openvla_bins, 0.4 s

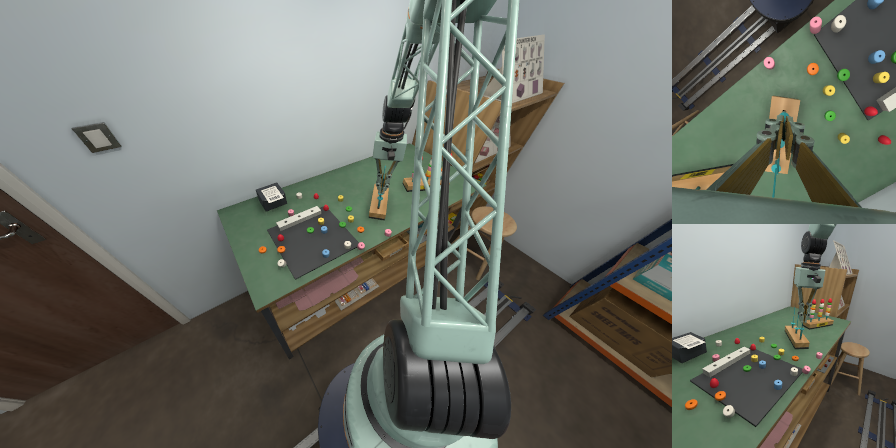R 210 -164 1021, 0 69 72, -98 -16 15, 4. Camera 785, 0 -69 -72

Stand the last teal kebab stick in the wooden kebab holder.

128 130 130 128 128 128 0
